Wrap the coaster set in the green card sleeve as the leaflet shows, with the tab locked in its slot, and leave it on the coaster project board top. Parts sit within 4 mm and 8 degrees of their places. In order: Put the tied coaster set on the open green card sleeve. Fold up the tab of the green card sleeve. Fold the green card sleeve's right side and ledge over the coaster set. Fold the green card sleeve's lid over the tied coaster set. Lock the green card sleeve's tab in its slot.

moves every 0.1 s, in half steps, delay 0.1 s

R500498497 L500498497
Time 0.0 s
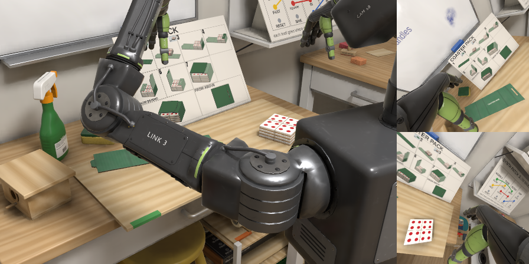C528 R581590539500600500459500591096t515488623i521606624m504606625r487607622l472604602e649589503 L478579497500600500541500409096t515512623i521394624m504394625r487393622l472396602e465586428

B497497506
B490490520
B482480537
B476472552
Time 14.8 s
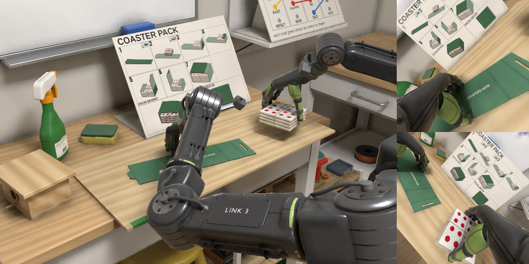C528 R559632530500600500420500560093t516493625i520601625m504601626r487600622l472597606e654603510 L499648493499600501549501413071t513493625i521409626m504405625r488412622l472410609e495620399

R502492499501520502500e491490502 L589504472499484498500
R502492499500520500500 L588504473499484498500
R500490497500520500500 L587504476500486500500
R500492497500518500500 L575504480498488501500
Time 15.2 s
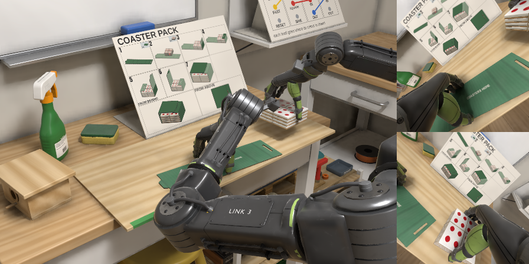C528 R560631530499600500429499571092t516494624i520601625m504600626r487600622l472597606e652601511 L517648488499600501559501419071t513493625i521408625m504404625r488412622l472410609e498623401

R500494497500512500500 L556504484499490498500
R499496498502506499500t498523502i501486502r501496501 L534504489499494498500
hold
hold
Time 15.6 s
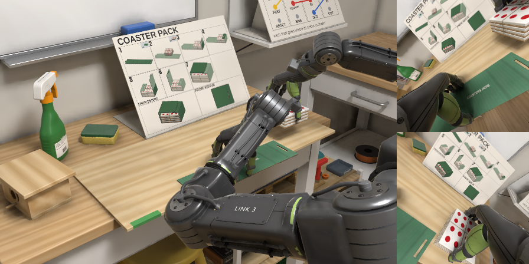C528 R560630530499600501435499576092t515494624i521600625m504600626r488600622l472597606e651601511 L527648485499600500564501423071t513492625i521408625m504404625r488412622l472410609e502625406

L503504498
hold
L503506498500498500500
L505506496
L506506495499496498500
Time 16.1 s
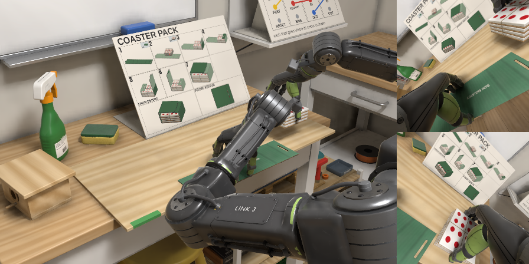C528 R560630530500600501435499576092t514494624i521600625m504600626r488600622l472597606e650601511 L527648485499600500564501424071t513493625i521408625m504404625r488412622l472410609e502625406

R500496497t500523503r500497500 L508506494
hold
L504506495500498500500
hold
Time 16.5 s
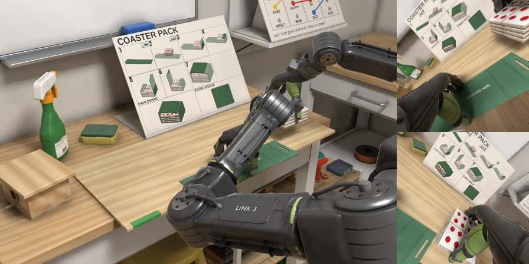C528 R560630530500600501435499576092t514493624i521600625m504600626r488601622l472597606e650601511 L528648485499600500566501425071t513492625i521408625m504404625r488412622l472410609e503625407

hold
Rt501523503r500496501 L500500497i499512501
L499494498t503488500i499509501m500507500r500499500l500499500
L498486497501498502500t502498500i499504500m500505500r500498500l500497499
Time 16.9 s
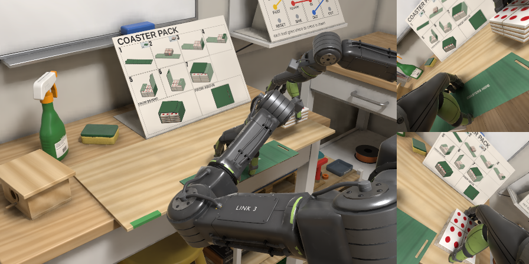C528 R560630530500600501435499576092t514493624i521600625m504600626r488601622l472597606e650601511 L528648485499600500566501425071t513492625i521408625m504404625r488412622l472410609e503625407

L499474496t501505500i500501500m500504500r500496500l500497499
L500458497t500505500i500499500l500497499
R498494494 L500448497500502500500t500505499i500499500e494468512
R491496482500502500500 L495444491503508500500t500502499
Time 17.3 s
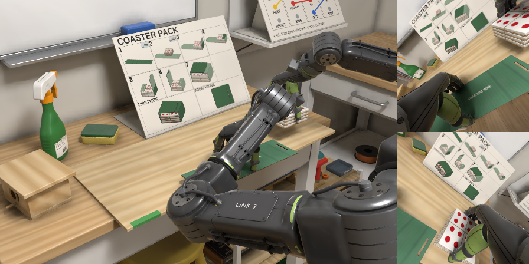C528 R560630530500600501435499576092t515493624i521600625m504600626r488600622l472597606e650601511 L528643485499600501567501426073t515496625i521409625m504408625r488408622l472407608e503623408

R479500466 L489448483504516499500t500501500
R466502446502500499500 L486468475507524500500
R455502429503500498500 L482488471510530500500
R451502424 L480500467510532500500t500499500
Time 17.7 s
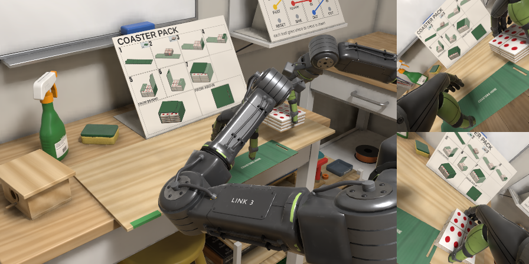C528 R556631524500600501436499577092t515493624i521600625m504600626r488600622l472597606e646601511 L526633482499600504558504419075t515499624i521409625m504408625r488408622l472406608e499619405

R451502424502500499500e438496495 L480502467509532498500
R454504427500502497500 L483502468510534497500
R454504427502502496500 L483502468512534499500
R454504427 L480502467510532500500
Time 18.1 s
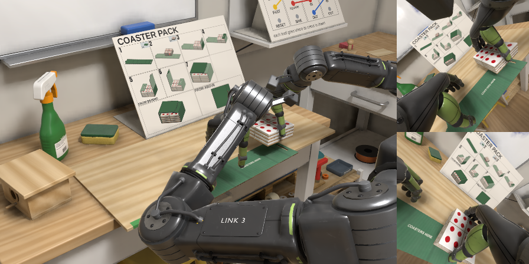C528 R545632508501600502437499577092t515493624i521600625m504600626r488600622l472597606e632601510 L522633476501599511536510407074t515498624i521409625m504408625r488408622l472406608e492622391

R454502427502500499500t501523503i499487503 L481502469510532500500
R464506440 L482504471510532500500
R474510457502500499500 L484504469512534499500
R487516477 L483502468512534499500
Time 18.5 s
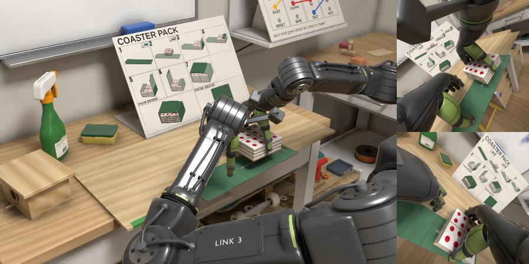C528 R535634493503600503437499578093t516493624i521601625m504600626r488600622l472597606e617602506 L518634470505598518513517402074t515498624i521409625m504408625r488408622l472406608e488624375

R498518491 L481502469509532498500
R502510499 L482502471509532498500
R503502500 L482502471510534500500
L481502469510534500500
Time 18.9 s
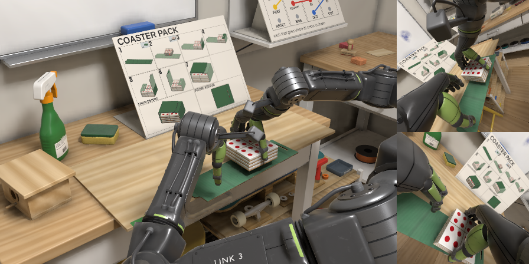C528 R533638490504600504437499578093t516493624i521601625m504600626r488600622l472597606e615604504 L514635463511597524489525404074t515498624i521409625m504408625r488408622l472406608e487624362

L482502471510532500500
L481502472510532500500
R503496500 L482502471510534500500
Rt499523502i500486502 L482502471510534500500
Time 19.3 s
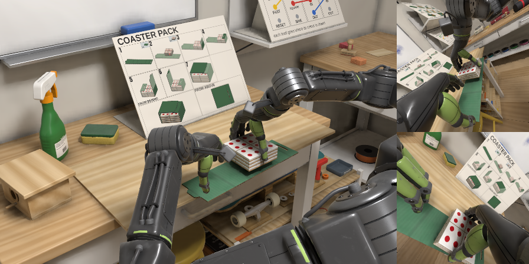C528 R533638490503600504437499578093t516493624i521601625m504600626r488600622l472597606e615604504 L509636457518594528466532412074t515498624i521409625m504408625r488408622l472406608e488624353

L484502472510534500500
L482502471510534500500
L484500472510532500500
L489500479507526500500
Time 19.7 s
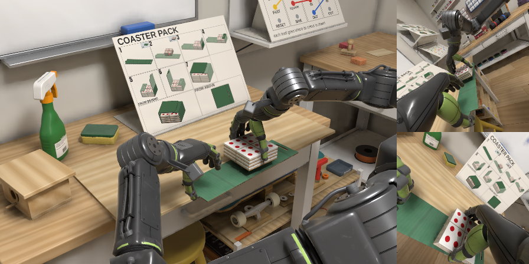C528 R533638490503600504437499578092t516493624i521600625m504600626r488600622l472597606e615604504 L505637451526592530445539426074t515498624i521409625m504408625r488408622l472406608e489625351

L492500486504518499500e498498507
Rt498522503e501492502 L497500492501510502500
L500498497
L503498500500500500500
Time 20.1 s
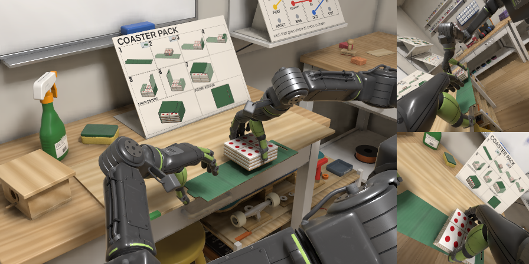C528 R533638490504600504437500578092t516493624i521601625m504600626r488600622l472597606e615604504 L503637448530591529435542437074t515498624i521409625m504408625r488408622l472406608e489626352

L503498500
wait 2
R503496500 L504498499
R504496502 L506498501
hold
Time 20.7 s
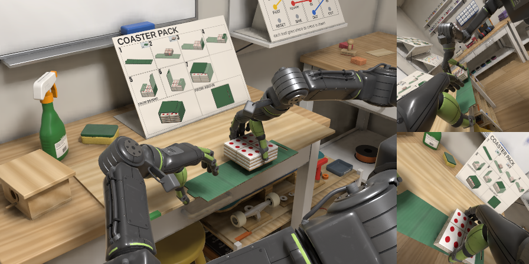C528 R533638490504600504437499578093t515493624i521600625m504600626r488600622l472597606e615603504 L503637448530591530435542437074t515498624i521409625m504408625r488408622l472406608e489626352

hold
hold
Lt500501500i500499500m500501500
Lt500504500i499495500m500512498r500507499l500502501
Lt500509500i496490500m500532484r500526492l502520503
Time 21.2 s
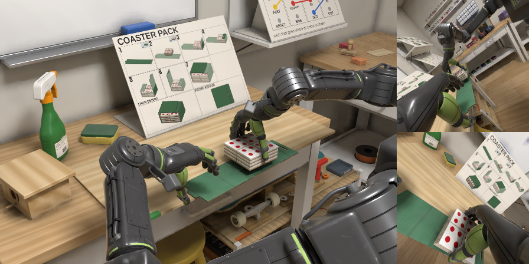C528 R533638490504600504437499578093t515493624i521600625m504600626r488600622l472597606e615603505 L503637448530591529435542437075t515498624i521408625m504409625r488408622l472406608e489626352

Lt500512499i495488499m501544461r502550466l506545492
Lt500510498i495492498m502533455r502543450l507553465
Lt500506499m502515468r502523458l503532452
Li499498499l501509465
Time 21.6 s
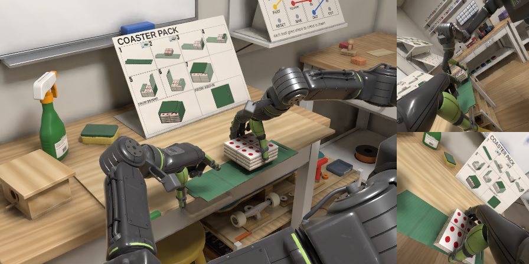C528 R533638490504600504437499578093t515493624i521600625m504600626r488600622l472597606e615603505 L503637448530591529435542437070t515511623i516397625m506455583r489459581l479460588e489626352

Lm500501495l499497484
Lr500500498
R503500498500496500500 Lt500488502i500512501r500500496l501500496
R505510496500490500500 Lt500487502
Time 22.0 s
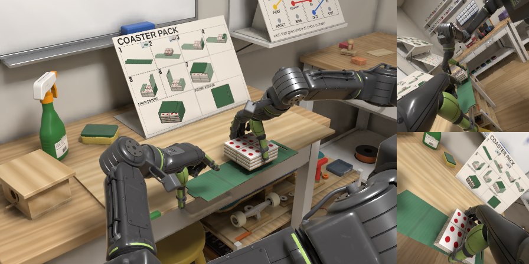C528 R533638490503600504437499577093t515493624i521600625m504600626r488600622l472597606e615603505 L503637448530591529435542436070t515512623i515398625m506456575r490460569l478460562e489626352

R505516496500490500500t500523503i501487503r499497500 Lt500487500i500511499
R504516499500494500500 Lt500491495i500508490
R503512498 Lt500490490i500511484
R503508498 Lt501488483i501510484
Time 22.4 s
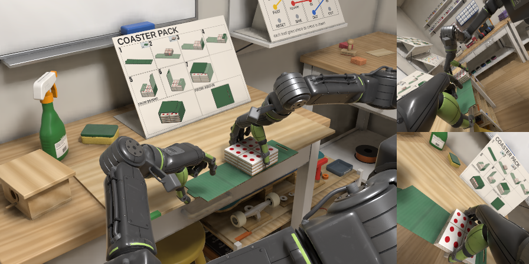C528 R534642490504600504432500573093t515493624i522601625m504600626r487600622l472597606e617605505 L503637448530591529435542436044t515495622i515415621m506456574r490460566l479461560e489626352

R502502499i500486502r500496501 Lt501489486i501510490
Lt501489491i502509497
Lt499498498i500501499
Lt500493498i501505498m500500498r500499498l500500498
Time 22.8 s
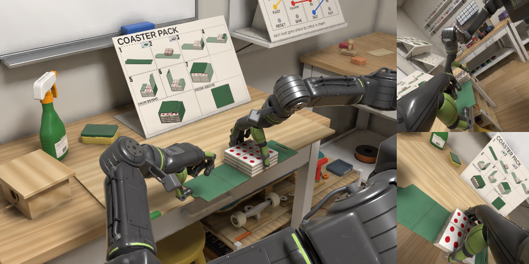C528 R534642490503600504432500574093t515493624i522600625m504600626r487600622l472597606e617606505 L503637448530591529435542437024t516481607i517428608m506456574r490460566l479461560e489626352

Lt500497500i500503500m501500500r500499500l500499500
Lm500500501l500500501
Lt501499500m500500501l500500501
R503500500t501513502i500492502m500496500r500498500 L507504502502500499500i500501500
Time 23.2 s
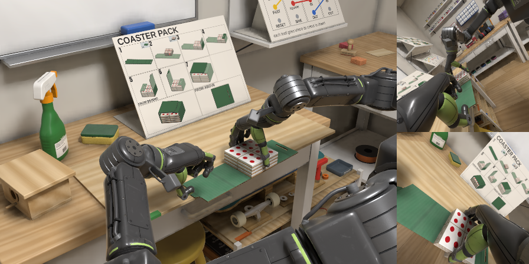C528 R534642490504600504432500574093t515493624i522600625m504600626r487600622l472597606e617606505 L503637448530591529435542436019t516477607i517431608m506457574r490460566l479461560e489626352

Rt500502500i500499500m500499500r500499500 L519518505505498496500t501495498i501506498m500500498r500500498l500500498
Rt500498500i500502500m500502500r500502500l500501499 L536538510510496490500t500499500i500499500m499500500r500501500l501500500
Rt500497499i500503500m500504500r500503500l500503498 L551560517516494485500m500500501r500500501
R502496499t500497499i500503500m500504500r500505500l500505498 L555566518518494484500m500500501r500500501
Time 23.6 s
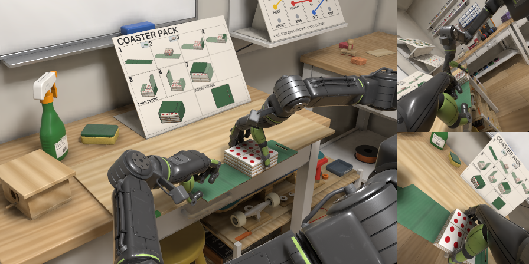C528 R534643490503600504432499573096t515490623i522603625m504601626r487601622l472596606e617606505 L508643450534587535439549438015t517475606i517433607m506457574r490460565l479461559e490629351

R503488500i500502499m500503500r500504500l500502499 L547554515515496486500i500499500
R503476500t500498500 L529532508510498493500
R504462499l500501500 L515514503505498496500
R504450499498500501500i500504499l500501500
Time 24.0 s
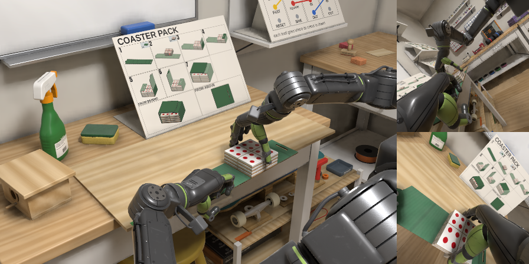C528 R534639490503600504432500574096t515487623i521602625m504605626r487606622l472599605e617605505 L517653453540580543445559441017t517476606i517430607m506457574r490460566l479461560e497639348

R502440503496500505500m500501500r500501500l500504498
R503448508493500510500i500504499r501501500l500504498
R505476514486502518500t500501500
R505498516481502522500l500502499
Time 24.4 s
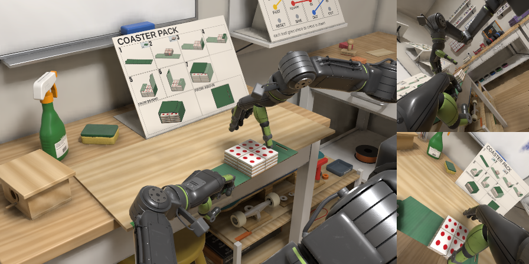C528 R534629491498600500432499574096t515487623i522605624m504606626r487607622l472603603e618601506 L517653453541580544446560441017t517476606i517430607m506457574r490460566l479461560e497640348

R505506514485502519500e537520509
R505504509491502515500
hold
hold
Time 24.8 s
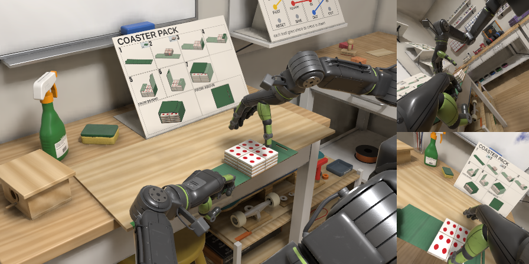C528 R534630493485598490434497575096t515488623i522606624m504606626r488607622l472605602e625605508 L517654453541580544446560441017t517476606i517430607m506457574r490460566l479461560e497640348

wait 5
Ri499500500m500497500r500499500
Ri497500500m500478496r500484501l501495503
Ri495500500m500451480r500456492l503472507
Ri495500499m502445457r502438465l506442492
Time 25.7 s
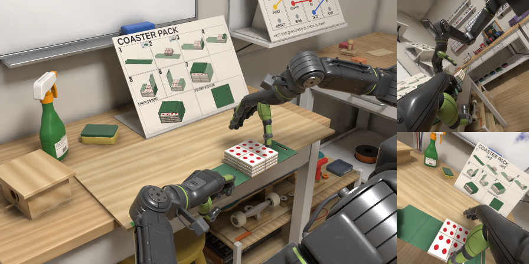C528 R534630493485598491434497575096t515488623i520606624m504599625r488603622l472604603e626605508 L517653453541580544446560441017t517476606i517430607m506457574r490460566l479461560e497640348

Rm502464457r502452448l507441463
Rm502486472l505465454
Ri499503499r501496480
Rm500499494l500502489
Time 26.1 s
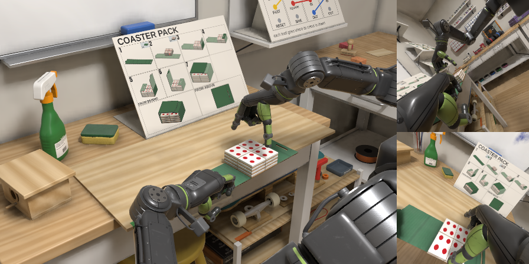C528 R534630493485598491434497575071t515488623i516602625m506545580r490540574l479538574e626605508 L517653453541580544446560441017t517476606i517430607m506457574r490460566l479461560e497640348

Ri500503499r500500498l501500497
Rm500500497r500500498l500500498
Rt500504501i500498501r500501496l500500497
R502504499t500516501i500489502
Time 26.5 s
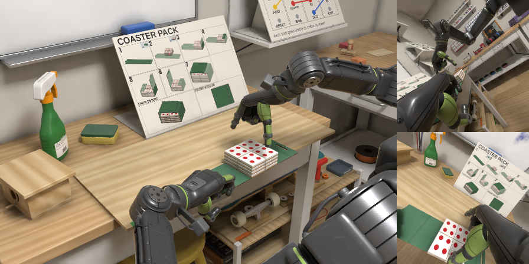C528 R534630493485598491434497575071t515488623i515605624m506544574r490539569l479539562e626605508 L517653453541580544446560441017t517476606i517430607m506457574r490460566l479461560e497640348

R502514499t500517497i500489501
R503526498t500514494i500487497
R503534498t501512487i500489492
R502532499t501510486i501486483
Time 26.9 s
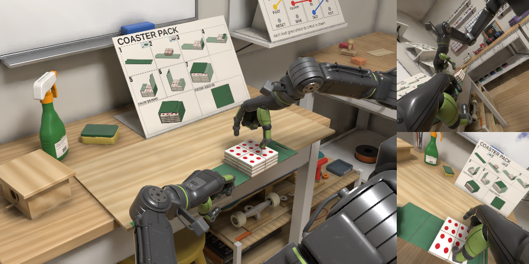C528 R534634493485598491434497575045t515507619i515590624m506544574r490540566l479539560e626607508 L517653453541580544446560441017t517476606i517430607m506457574r490460566l479461560e497640348

R502526499t500507497i500495497l500500499
R503514500t499499500i500501498
Rt499501499i499500500
Rt500506496i501491495m500500498r500500498l500500499
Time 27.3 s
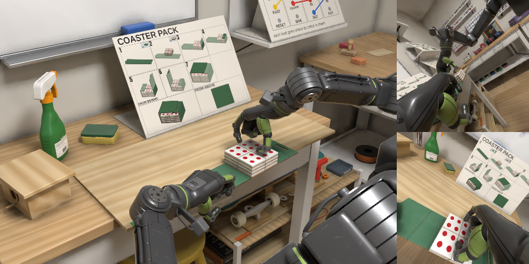C528 R534639493485598491434497575034t516514613i515583616m506544574r490540566l479539559e627610507 L517653453541580544446560441017t517476606i517430607m506457574r490460566l479461560e497640348

Rt501513495i502486495m500500497r500500497l501500497
Rt500499498i500501497m500500501r500500501l500500501
Rt499497501i499504500m500500501r500500501l500500501 L500498500
R502506499498498501500t500493499i499506497m500500502r500500502l500500502 L491498512
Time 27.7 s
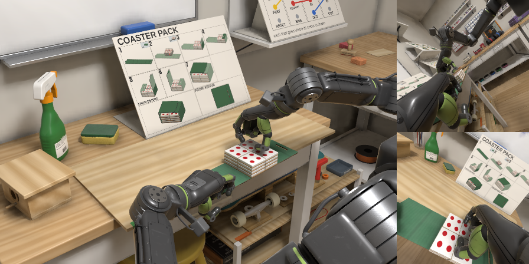C528 R534639493485598491434497575024t516520608i516575611m506544573r490540565l479539558e627610507 L517653453541580544446560441017t517476606i517430607m506457574r490460566l479461560e497640348

R502516499 L480498526
R501518502 L478498527
R501514502 L483496521498500501500
R502508499 L491484512493500508500
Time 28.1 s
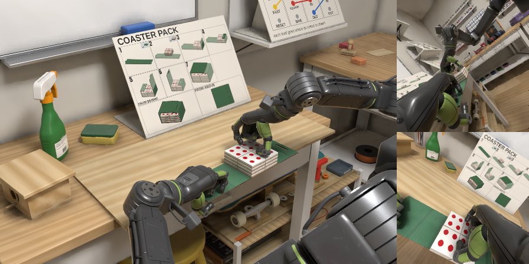C528 R534642493485598490433497574030t516516607i516578608m506544574r490540566l479539560e628612507 L513654457541580544446560441017t517476606i517430607m506457574r490460566l479461560e497640353

L499468506485500514500
L502468503482500516500
L501478504482500516500
L499484506484500515500e481468517
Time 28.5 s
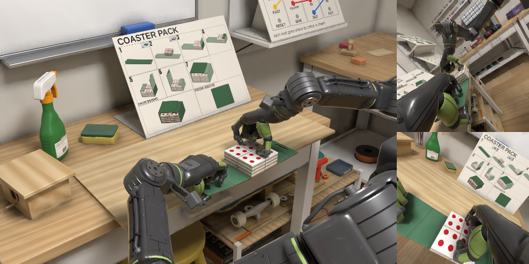C528 R534642493485598489433498574030t516516607i516578608m506544574r490540566l479539560e628612507 L512649459533588535440548436018t517476606i517430607m506457574r490460566l479461560e493635357

L498484507487500515500
R504508499502500499500 L489486511487500515500
L478492517482500516500
R502508499t499499501 L471496522482500516500
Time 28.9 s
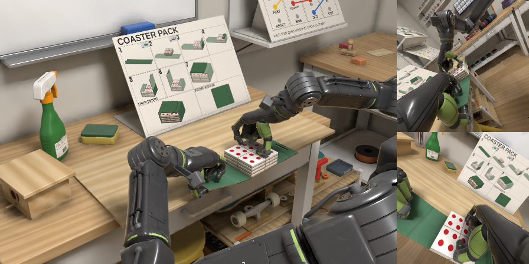C528 R534642493485598490433498574030t516516607i516578608m506544574r490540566l479539560e628612507 L509647460523594525436533431018t517476606i517430607m506457574r490460566l479461560e490629362

Rt499498501 L470500520482500516500
L479504511481500517500
L492508503479500521500
L499508498479500521500t500499500
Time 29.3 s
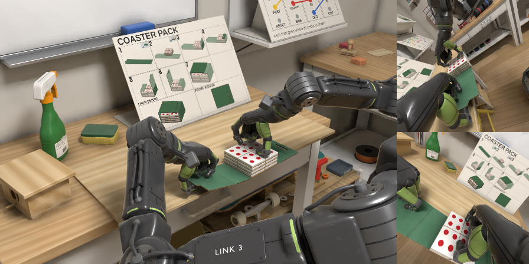C528 R533642493485598490433498574030t516516607i516578608m506544574r490540566l479539560e627612507 L503648463510599510433515427018t517476607i517430607m506457574r490460566l479461560e488624371

L499510498477500520500
L498514497481500517500i500501501
L496516495484500515500t500496498
L496516495485500514500t500491496i500504501m500500498r500500498l500500498
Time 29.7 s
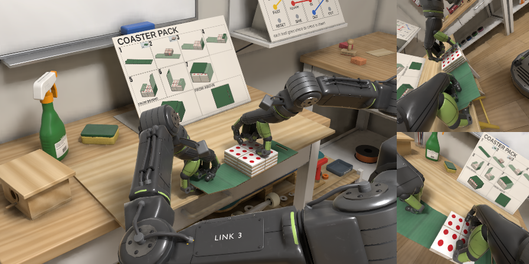C528 R534642493485598490433498574030t517516607i516578608m506544574r490540566l479539560e627612507 L503650463497600497432496427021t517478609i517429605m506457574r490460566l479461560e487620377

Rt498498500 L496514495487500513500t501486494i501508500m500500497r500500497
L503506500490500510500t501485493i501510498m500500497r500500497l501500497
L508500504492500509500t501491497i501506499m500500497r500500497
L513500507t500494498i500502500m500500497r500500497l501500497
